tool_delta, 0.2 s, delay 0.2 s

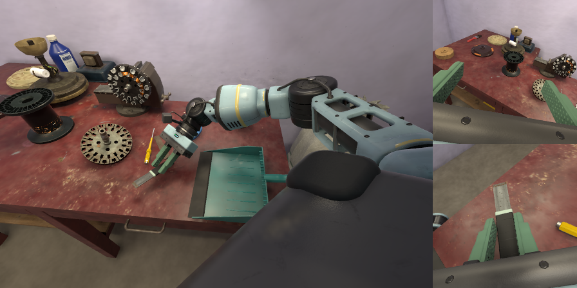R -173 466 344, -60 52 -61, -72 -2 69, 26. L -503 17 -42, -38 26 89, 92 11 36, 110. Camera 522, 0 73 68, 100 0 0

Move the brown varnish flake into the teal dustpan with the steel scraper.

R521530510453505523499 L500500500
